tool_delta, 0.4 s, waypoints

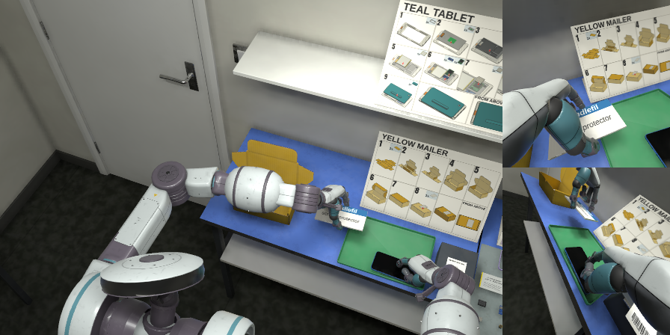R 436 1650 773, 0 100 0, -26 0 97, 0, tips 44 96 117, 40 136 149, 7 50 80. L 219 1587 1007, 32 93 -16, -37 -3 -93, 51, tips 23 -11 153, 21 -109 155, 8 -56 78. Base. Camera 2487, -5 79 61, 100 6 0

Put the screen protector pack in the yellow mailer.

R500500499500500500500t500500500i500500500m500500500 L355499435499496499485t501481499i501516500m500500500 B500500500
